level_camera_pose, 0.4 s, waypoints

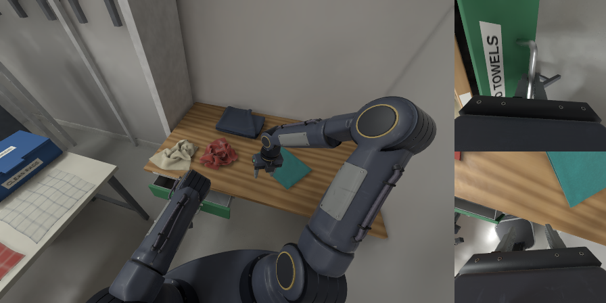R 160 632 430, 0 100 0, 99 0 12, 60. L -221 912 390, 22 70 67, -21 71 -67, 12. Base. Head -12 48. Camera 1601, 0 74 67, 100 0 0
R540658358500600500599500512060 L445728347522570567479571433012 B500500500 E500500

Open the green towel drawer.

L432728308520575563477566428000 E500501
